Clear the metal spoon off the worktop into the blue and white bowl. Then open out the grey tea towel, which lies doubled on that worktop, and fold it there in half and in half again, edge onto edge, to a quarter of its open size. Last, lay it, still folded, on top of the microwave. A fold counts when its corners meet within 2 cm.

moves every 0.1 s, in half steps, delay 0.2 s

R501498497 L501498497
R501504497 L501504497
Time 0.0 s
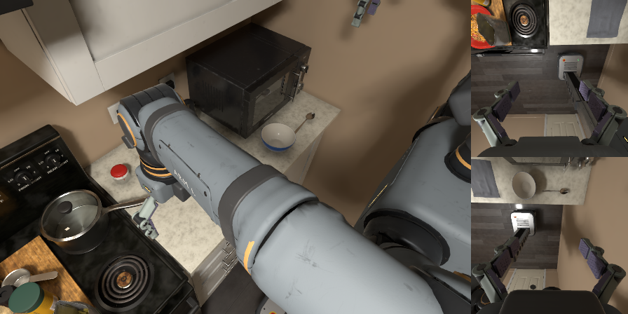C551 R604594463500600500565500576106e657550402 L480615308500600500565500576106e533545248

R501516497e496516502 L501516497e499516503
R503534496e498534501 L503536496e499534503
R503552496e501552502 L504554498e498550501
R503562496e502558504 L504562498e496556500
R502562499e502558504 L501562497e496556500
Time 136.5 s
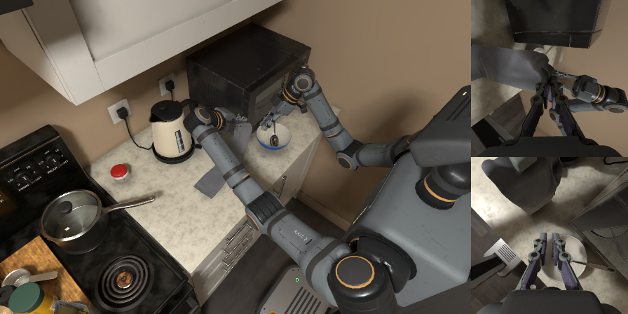C551 R538685439453588496491500600010e615686404 L514670428560553560534415540003e529664334

hold
hold
L490512481494498506500
L478528467489496513500
L465544451484494520500
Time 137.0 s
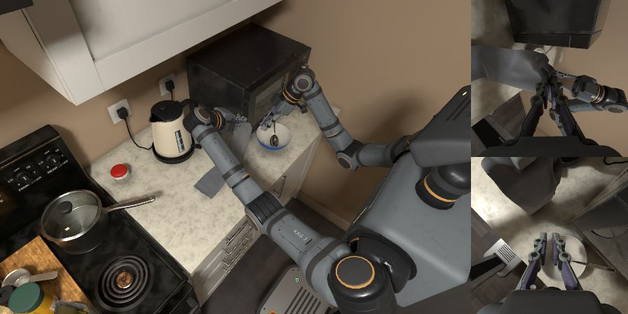C551 R538685439453588496491500600010e615686404 L513670428560553560534415540003e529664334

L462550445481494524500
L460554442479494525500
L460556442480496522500
L459558445482496521500
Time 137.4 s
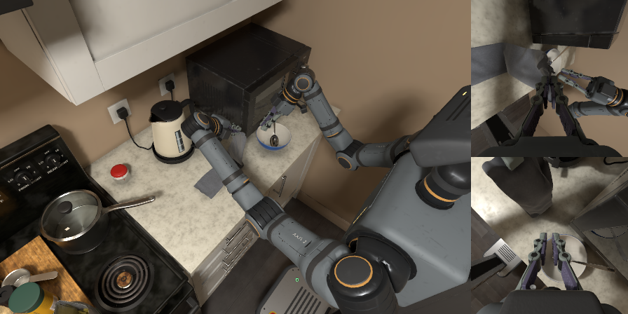C551 R538685439453588496491500600010e615686404 L509676422553562557541422548003e529668332

L459560445484496517500
L460560446486496516500
L461562444487498514500
L462562445489498513500
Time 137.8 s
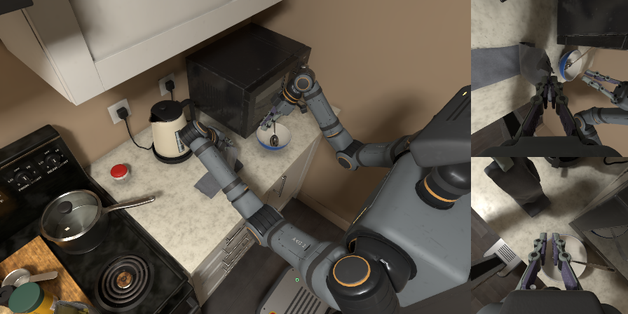C551 R538685439453588496491500600010e615686404 L501687412542575551549434557003e530672329

L463564447490498512500
L466558453492498511500
L469554458491500509500
L473548462493500508500
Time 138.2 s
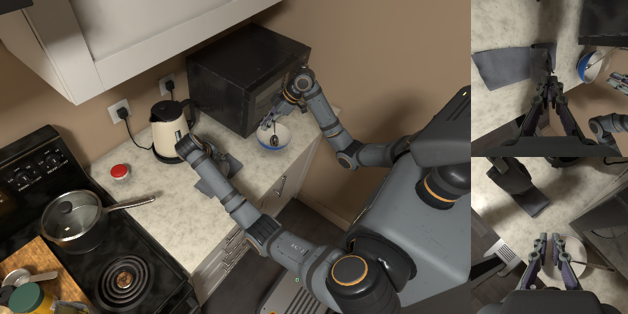C551 R538685439453588496491500600010e615686404 L494698404536581546552441562003e529677324

L475548466492500506500
L475548466494500506500
L475548466494500506500
L475546466494500506500
